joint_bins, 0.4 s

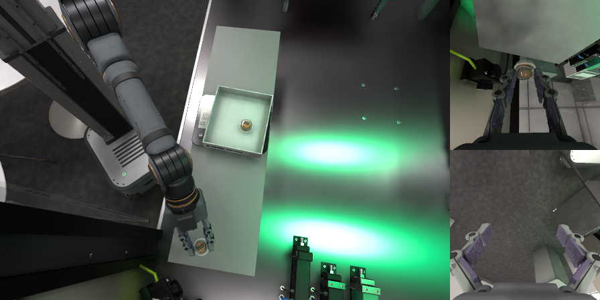R joints -19 84 89 84 -71 -1, 394 -548 174, 0 0 -100, 0 100 0, 106. L joints 35 -9 48 6 -46 -22, 712 79 81, 58 -23 -78, 37 93 0, 32. Torso joints 869. Camera 755 146 717, -29 17 -94, 59 81 -3

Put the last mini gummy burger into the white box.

126 130 128 130 130 128 255 126 127 138 126 120 129 71 128
